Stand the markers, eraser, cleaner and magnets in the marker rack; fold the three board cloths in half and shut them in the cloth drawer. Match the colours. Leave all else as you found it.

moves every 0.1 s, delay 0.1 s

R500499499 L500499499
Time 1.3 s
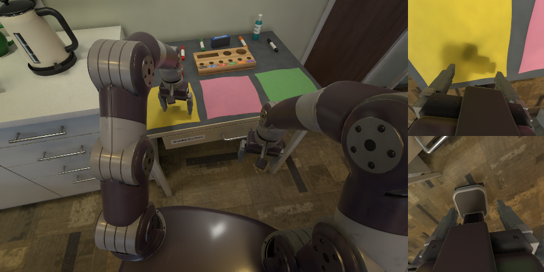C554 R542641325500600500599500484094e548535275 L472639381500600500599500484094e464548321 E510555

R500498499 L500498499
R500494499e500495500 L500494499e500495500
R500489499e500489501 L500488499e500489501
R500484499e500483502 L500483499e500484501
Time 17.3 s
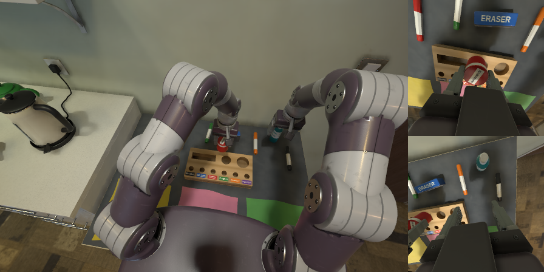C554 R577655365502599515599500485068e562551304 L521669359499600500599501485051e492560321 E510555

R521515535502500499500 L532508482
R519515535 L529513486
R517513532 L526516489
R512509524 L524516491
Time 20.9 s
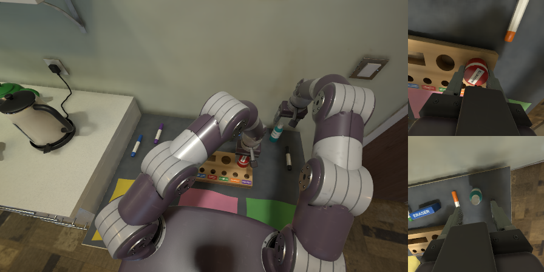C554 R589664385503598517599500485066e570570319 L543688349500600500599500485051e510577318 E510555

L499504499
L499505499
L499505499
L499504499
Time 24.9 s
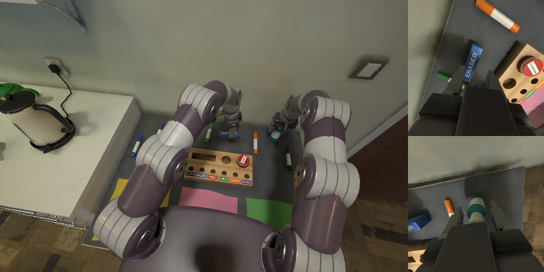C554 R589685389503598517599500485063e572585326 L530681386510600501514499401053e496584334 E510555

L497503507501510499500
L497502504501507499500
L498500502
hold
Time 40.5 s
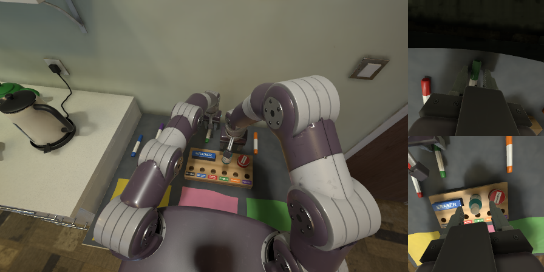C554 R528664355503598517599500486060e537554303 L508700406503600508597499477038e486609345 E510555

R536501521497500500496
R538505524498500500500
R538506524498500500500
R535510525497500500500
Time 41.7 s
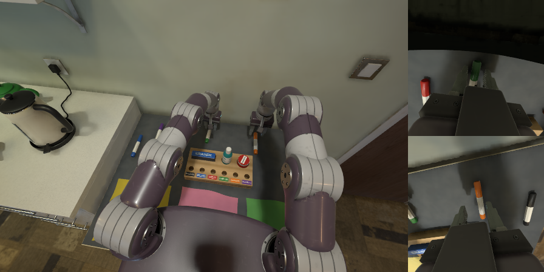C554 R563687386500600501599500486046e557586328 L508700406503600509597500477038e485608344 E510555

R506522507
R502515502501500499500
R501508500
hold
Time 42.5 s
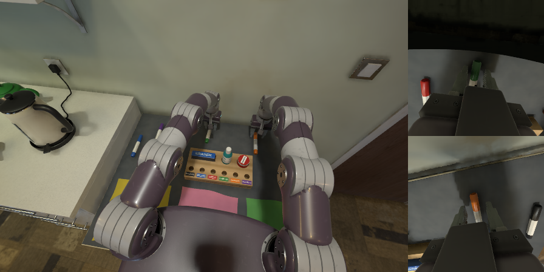C554 R566696390500600500599500486046e559599332 L508700406503600509597499477038e485609344 E510555

L500500499
R500499499
L499501499
L499501499
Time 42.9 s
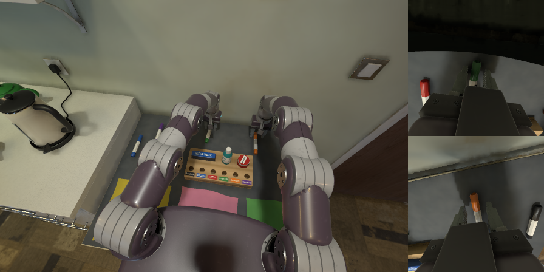C554 R566696390500600500599500486046e559599332 L508700406503600509597499477038e485609344 E510555

L499502499
L500502499
L500502499500500501500
L499502498
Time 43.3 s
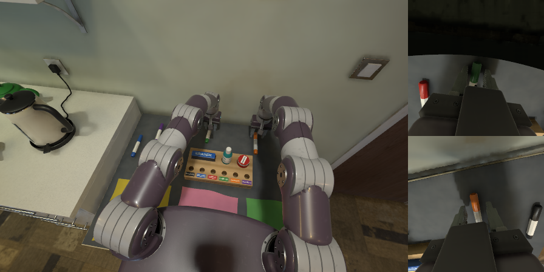C554 R566696390500600500599500486046e559599332 L508702406502600509597500477038e485611344 E510555

L499499498500500500500
hold
hold
hold
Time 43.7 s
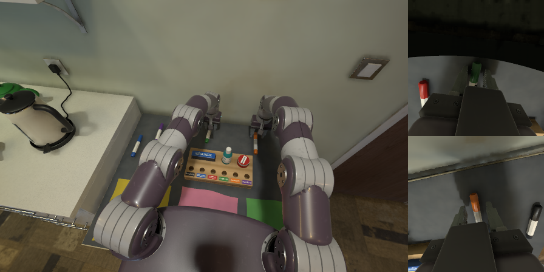C554 R566696390500600500599500486046e559599332 L508702406502600508597500477038e485611344 E510555

hold
hold
R500499499500500500503
R499500499
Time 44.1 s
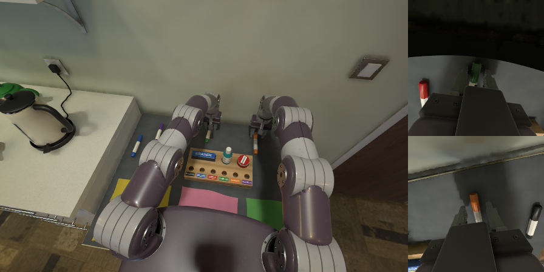C554 R566696390500600500599500486046e559599332 L508702406502600508597500477038e485611344 E510555

R499502499500500500497
R499503499
R500504499500500500497
R500505499
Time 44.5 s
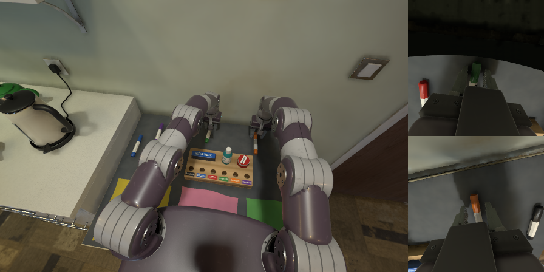C554 R566697390500600500599500486040e559600332 L508702406502600508597500477038e485611344 E510555

R499505500
R499504500
R499504499
R499504499500501500500
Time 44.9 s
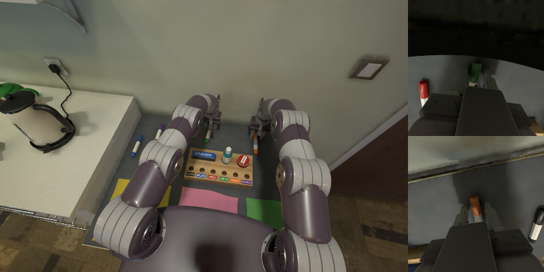C554 R566699390500600500599500486040e559603332 L508702406502600508597500477038e485611344 E510555

R499503499500501500503
R500502499
R500502499500500500495
R500502500
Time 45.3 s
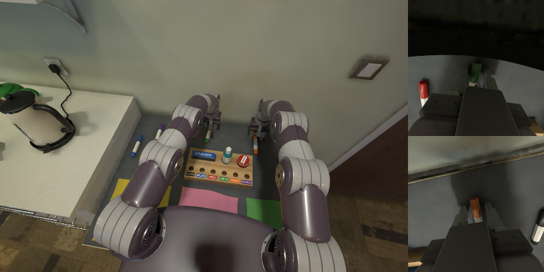C554 R566701390500600500599500485042e559605332 L508702406502600508597500477038e485611344 E510555

R500502499
R500502499
R500502499
R500499499
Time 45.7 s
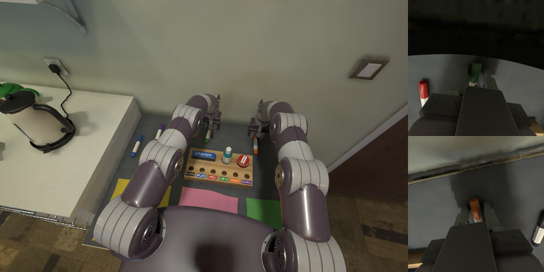C554 R566702391500600500599500485038e560607333 L508702406502600508597500477038e485611344 E510555

hold
hold
hold
hold
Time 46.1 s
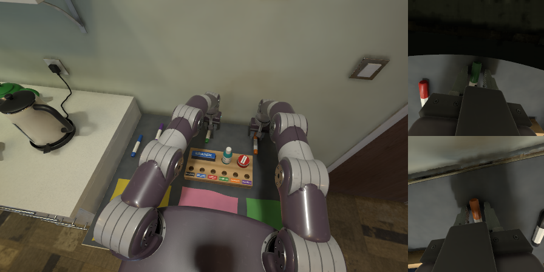C554 R566702391500600500599500485038e560606333 L508702406502600508597500477038e485611344 E510555

hold
R499499499500500500462 L499499499500500500462
hold
R500499499501500500500 L500499499
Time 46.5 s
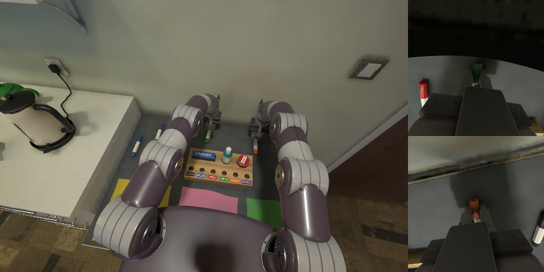C554 R566702391500600500599500485018e559607333 L508702406502600508597500477018e485611344 E510555

R500499499
hold
hold
hold
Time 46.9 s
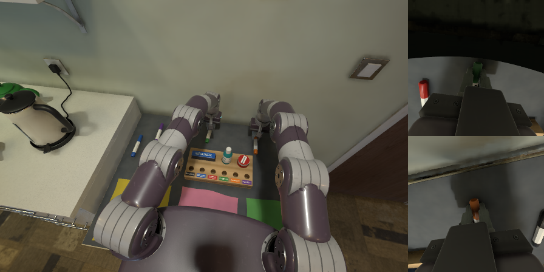C554 R566702391500600500599500485017e560606333 L508702406502600508597500477018e486612344 E510555

hold
hold
hold
R500495499 L499496498
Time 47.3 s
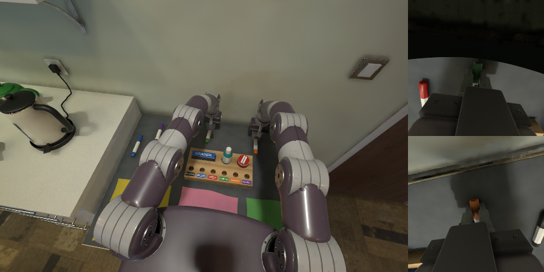C554 R566702391500600500599500485017e560606333 L508702406502600508597500477018e486612344 E510555

R500490498 L499491498
R500481497 L498485497
R502474496501500500500 L498479496501500500500
R504469496502500500500 L499473496503501499500
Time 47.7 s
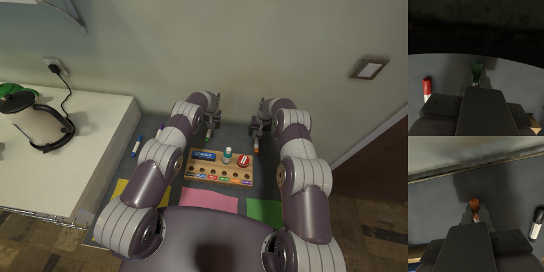C555 R566697390500600501599500485017e559602332 L508698406502600509597500477018e485607344 E510555

R506466496504500499500 L500469496504502499500
R507465495505500499500 L499467495504503499500
R507466495505500499500 L498469494504503499500
R505475496503500499500 L497476496504502499500
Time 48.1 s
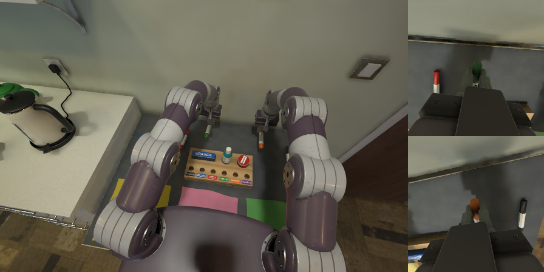C554 R569683389501600508599500485017e561587328 L508685405504599515596500474018e485592342 E510555

R503484498502500500500 L498484497503502499500
R501492499
R500497499500500500500 L499497499500500500500
R500499499
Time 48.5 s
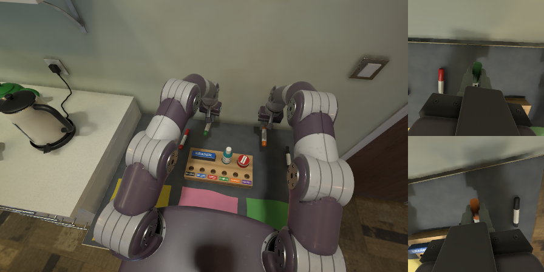C554 R570677388501599510599501485017e561580326 L507680404506598518596500471018e484584339 E510555

hold
B499501500
B491504500
B478511500
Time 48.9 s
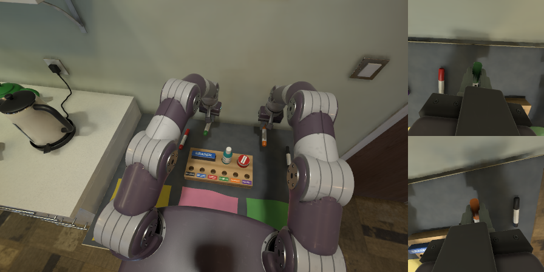C555 R570677388501599510599500485017e561580325 L507680404505598518596500472018e483583339 E510555

B467517500
B462520500
B466517500
B478511500
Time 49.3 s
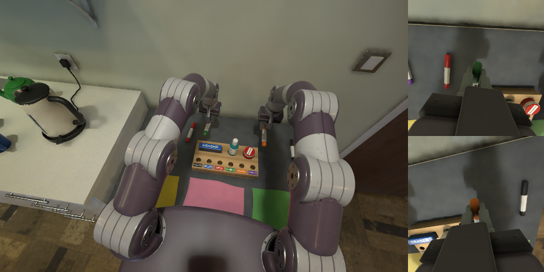C554 R571676388501599511599500485017e563579328 L507679404506598519596500472018e485583342 E510555

hold
hold
hold
hold
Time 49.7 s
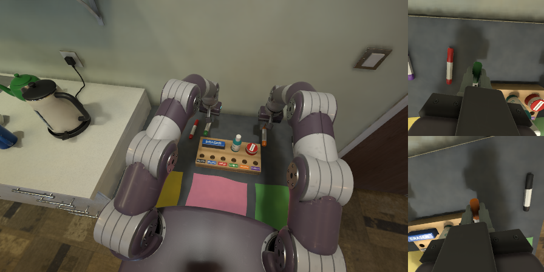C555 R570678388501599510599500485017e561580325 L507680404505598518596500472018e483584339 E510555

L498496495
hold
hold
hold
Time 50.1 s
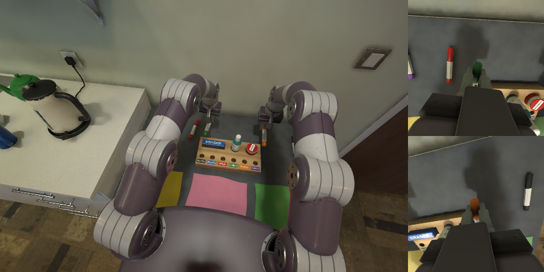C554 R571677389501599511599500485017e562580326 L507679404506598518596500472018e484583340 E510555

hold
hold
R500497495 L500495497502501499500
R501495491500501500500 L501492496505501498500
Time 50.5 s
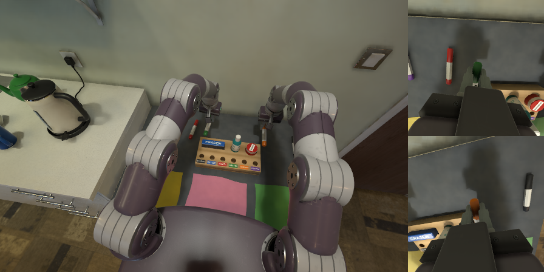C554 R571677388501599510599500485017e561580325 L507679404506598518596500471018e484584339 E510555

R502493486 L503486494509502497500
R502491481499502500500 L504481492512503496500
R502490477499502500500 L504478489514504495500
R503490476499502500500 L504477488515505495500
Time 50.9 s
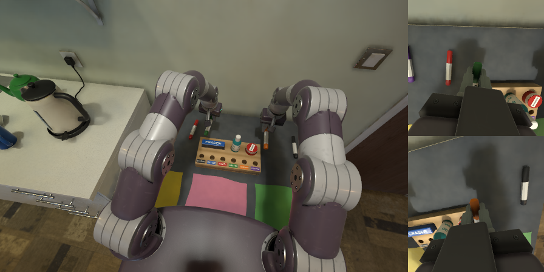C554 R572674382501599510598500483017e562575323 L509673402511594532595500468018e483575335 E510555

R503490476499502500500 L505476489515505494500
R503489476499502500500 L507476489515504494500
R504490476499502500500 L509477489515504494500
R505490475498502500500 L513478487515504493500
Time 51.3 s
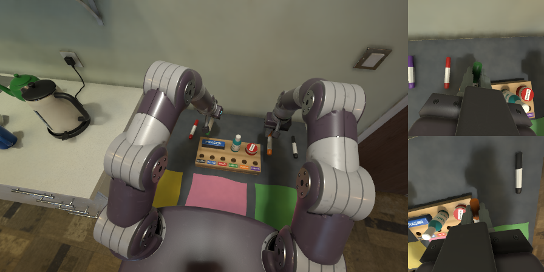C554 R573670372502600509598500480017e562567317 L511664398522583552592500461018e481563327 E510555

R505490475498502500500 L515478486515504493500
R504489475499502500500 L516479486515504493500
R504489477499502500500 L515479485515504492500
R503491479499502500500e501493494 L514479484515505492500e500499484
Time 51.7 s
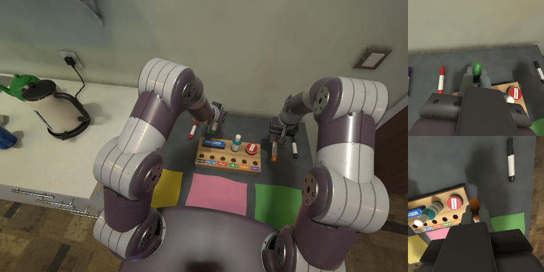C554 R575666362502600508597500477017e563560311 L518654392533567567590500456018e482558320 E510555

R501493484e501492492 L514478484515505492500e499502491
R501495490499501500500 L513478485515504492500
R500496495e501498499 L513477485514504491500e503502491
R500499498 L513479483514504491500
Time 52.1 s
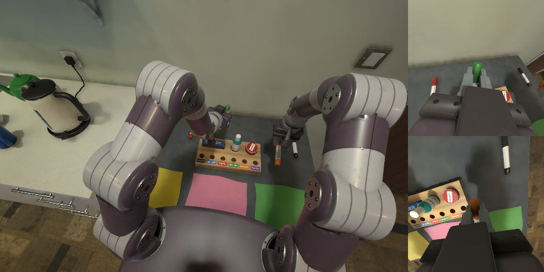C554 R577663357502600507597500475017e564555307 L524645386544546577587500451018e483556315 E510555

L513480480514503491500
L513483476514501491500
L514490469514498491500
L514498462514495492500
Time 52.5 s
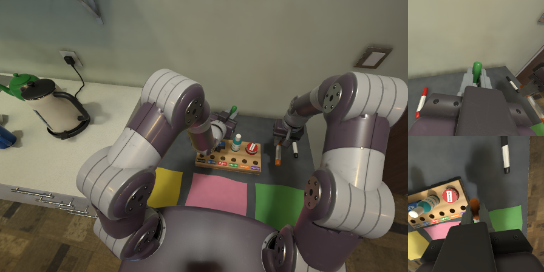C554 R577663357502600507597500475017e564554307 L529636377550524583586499448018e486557310 E510555

L512503458514493493500
L509506459513493493500
R499499499 L505513466510494495500
L503522476507495497500
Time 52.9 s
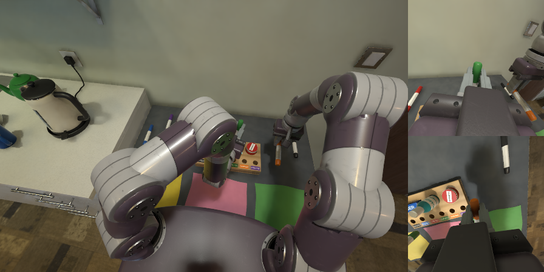C554 R576663357502600507597500475017e564554307 L534638360544503590590499456018e500567303 E510555

L501532487504497498500
L500537495
L500536499
L499532499
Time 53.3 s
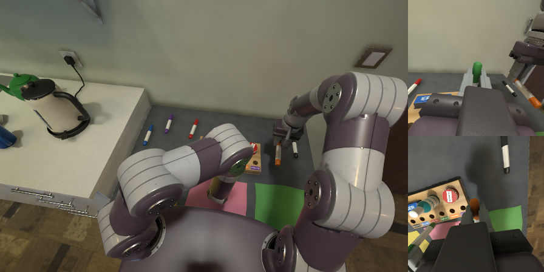C554 R576663357502600507597500475017e563554307 L534652356540497592592500460018e510583301 E510555

L499526499
L499520499
L499513499
L499508499
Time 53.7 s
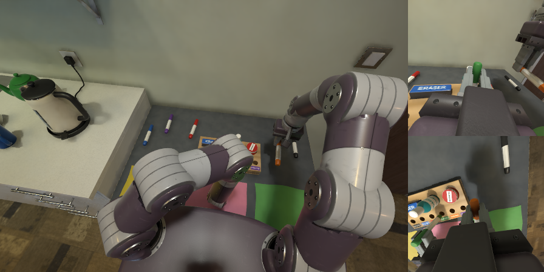C554 R576663357502600507597500475017e564554307 L535662356540497592592500460018e513595303 E510555

L499503499
hold
hold
L499499499501500500500
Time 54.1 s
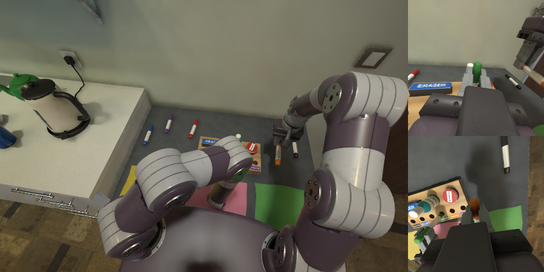C554 R576663357502600507597500475017e564554307 L535664355540498591591500460018e514597303 E510555

L499500499
L499501500
L499502500
L499503500
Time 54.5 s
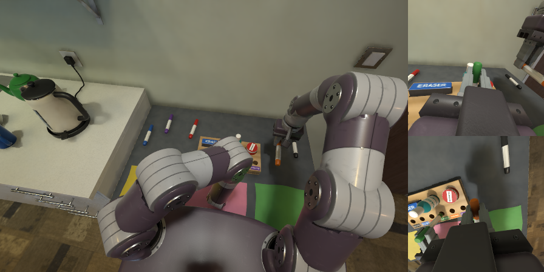C554 R576663357502600507597500475017e564554307 L535664356540497591592500460018e514598303 E510555

L499504499
L499505499
L499505499
L499505499
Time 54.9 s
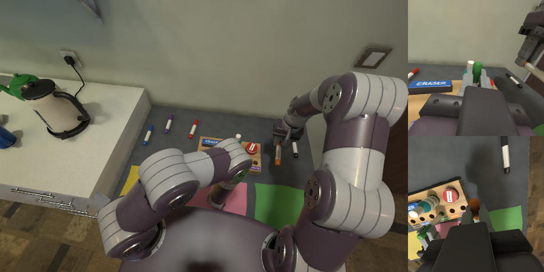C554 R576663357502600507597500475017e564554307 L535666356540497591592500460018e514600303 E510555

L499505499
L499505499
L499504499
L498504499
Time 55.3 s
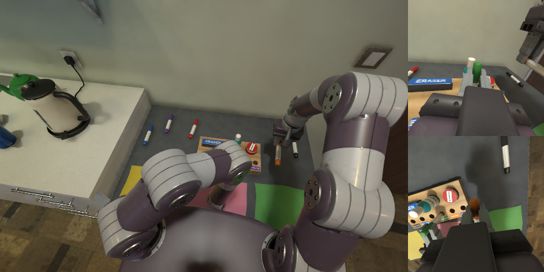C554 R576663357502600507597500475017e564554307 L535669356540497591592500460018e514602304 E510555

L498504499
L499503499
hold
hold
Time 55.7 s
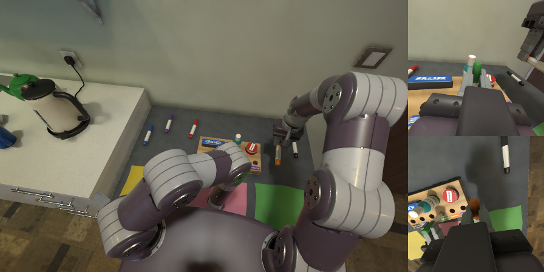C554 R576663357502600507597500475017e564554307 L534671356540497591592500460018e514604304 E510555

hold
L499499499500500500519
hold
hold
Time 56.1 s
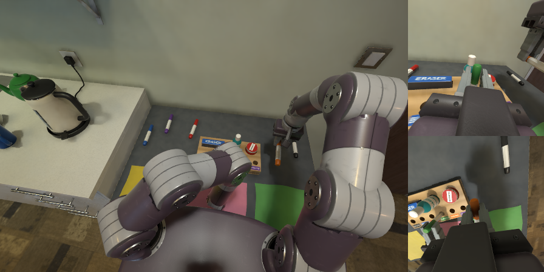C554 R576663357502600507597500475017e564554307 L535671356540497591591500460037e514604304 E510555

hold
hold
hold
L499496499
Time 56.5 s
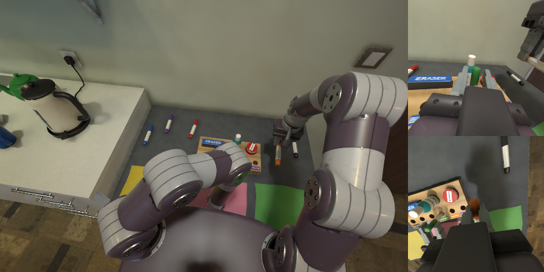C554 R576663357502600507597500475017e564554307 L535671356540497591591500460037e514604304 E510555

L498492499
R499498499502500500500 L498484498
R498497500504500499500 L498476497
R497496500507500498500 L496470497499501500500
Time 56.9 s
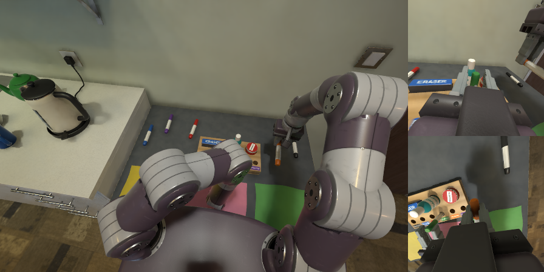C554 R576663357502600509597500475017e564554306 L534666355540497591591500460037e514601303 E510555

R496495501511499497500 L494470500498501501500
R496493502514499496500 L491475503495502502500
R496492502516499496500 L489483506492505504500
R496492502517499496500 L488488509489506505500
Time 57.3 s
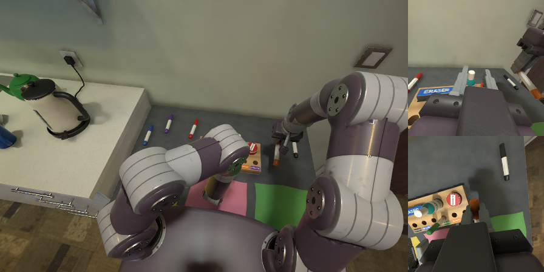C554 R575661358506597525597500476017e562551302 L532655356543504590590500457037e510586303 E510555

R496492502516499496500 L486492510487507506500
R495492502516499496500 L485493509487507507500
R495492501517499496500 L485493508487507508500
R495492500517498496500 L485494508487506508500
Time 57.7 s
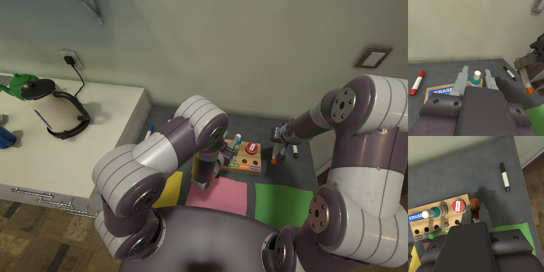C554 R574658359511587548597500478017e560548297 L526652360551524583585500448037e497571309 E510555

R493493499516498496500 L484496506487504508500
R490494497516498496500 L483500505487501509506
R489494495517498496500 L481503504487498509500
R488494495517497497500 L481504504486496509500
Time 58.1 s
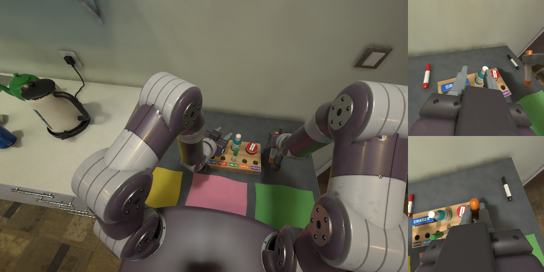C554 R571655359514572568598500480017e558548294 L519651363550546574583499444043e485558310 E510555

R489494495517497497500 L481504503486495509500
R489494495517497497500 L481504503486495509500
R489494494517497497500 L481504502486495509500
R489494494518497498500 L482504502486495508500
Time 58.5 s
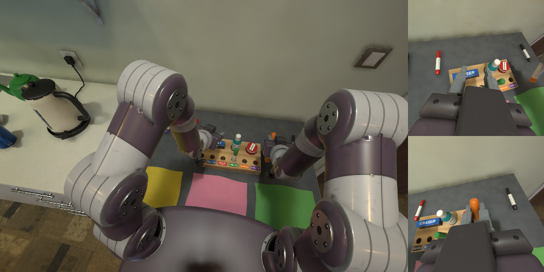C554 R566653357513553584599500484017e557553296 L511654364538566565587499450043e479551307 E510555

R489494493518497498500 L482504501485495508505
R487495494517496498500 L481504501485495508503
R483497496517496498500 L481504500485495508500
R477499498517495498500 L482505497485495507500
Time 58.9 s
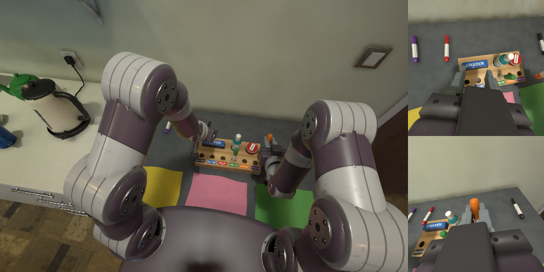C554 R561651354510530595599500489017e556563301 L503656365526582551590499456046e475547306 E510555

R471501499516493498500 L484506495486495507500
R470504499515492499500e484534487 L484507494486495507500e501498512
R473508497513493500500 L484508493485494506504e501500513
R479513496510495500500 L485508491486494506500
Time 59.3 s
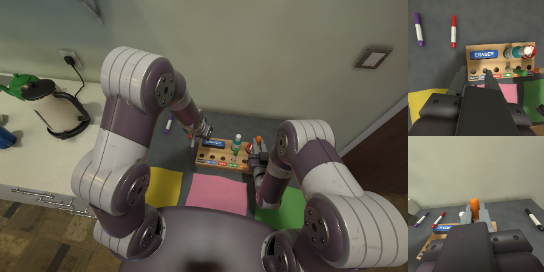C554 R550652354502507600600500498017e549578302 L497659363514593533593499463046e475546309 E510555

R486520498505496500500 L487507492486494505497
R493521499503498500500 L489506495488495504500
R498520499 L493504496492497503500
R500515499 L496502496496499502507
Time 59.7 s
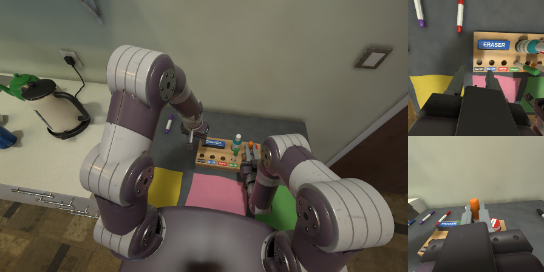C554 R545660353498499600600500502017e545592303 L492662360506599516596499471050e474548313 E510555

R501509498
R500504498
R500501499
hold
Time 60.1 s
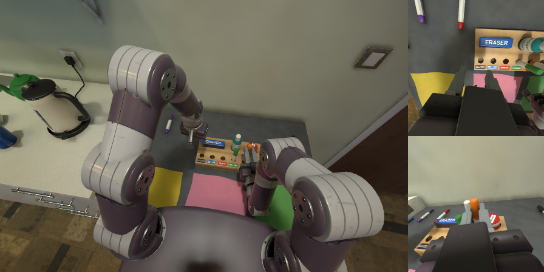C554 R545664353498499600600500502017e545597304 L491663359505599514596499471047e474548314 E510555

hold
hold
hold
hold
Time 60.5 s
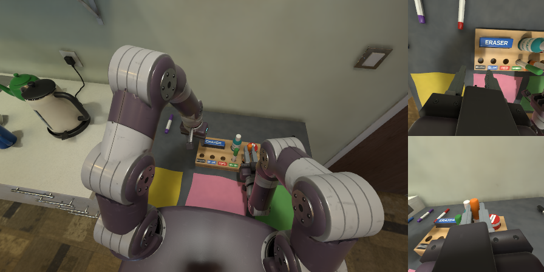C554 R545664353498499600600500502017e545597304 L491663359505599513596499471047e474548314 E510555

R500500499
hold
R500501498
R500503498
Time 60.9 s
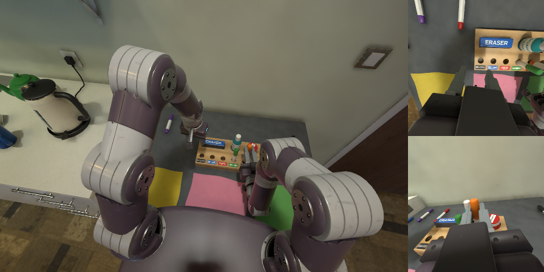C554 R545664353498499600600500502017e545597304 L491663359505599514596499471047e474548314 E510555

R500504498
R500504499
R500505499
R500505499
